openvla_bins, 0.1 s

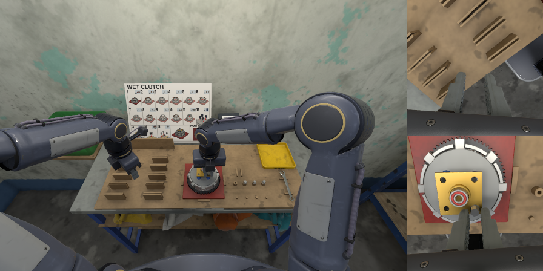R 19 145 707, 0 70 72, 100 -5 5, 14. L -252 133 648, 0 70 72, 71 51 -49, 24. Base. Camera 722, 0 -70 -72

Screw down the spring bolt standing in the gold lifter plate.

129 127 129 128 96 95 56 128 128 128 128 128 128 55 128 128 128
